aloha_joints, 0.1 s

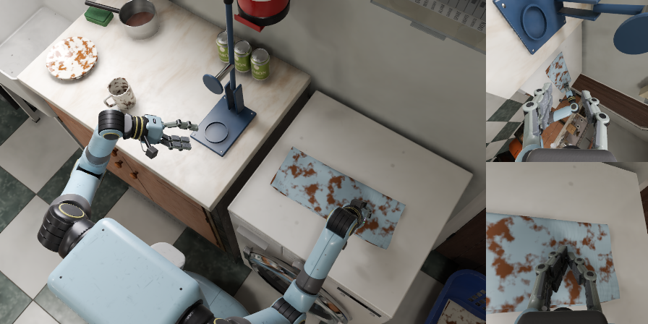R joints 30 13 99 7 -87 -10, 626 -340 22, 61 -11 -79, 10 -97 22, 0. L joints 34 34 138 70 -93 111, 451 173 255, 58 -62 -53, 55 -19 82, 52. Torso joints 382. Camera 66 -386 1432, 31 30 -90, 58 -81 -7
[0.602, 0.602, 2.409, 1.216, -1.620, 1.937, 0.50, 0.516, 0.234, 1.732, 0.119, -1.522, -0.173, 0.00, 0.382]

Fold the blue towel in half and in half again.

[0.608, 0.589, 2.407, 1.210, -1.634, 1.935, 0.50, 0.498, 0.325, 1.719, 0.207, -1.497, -0.160, 0.00, 0.381]
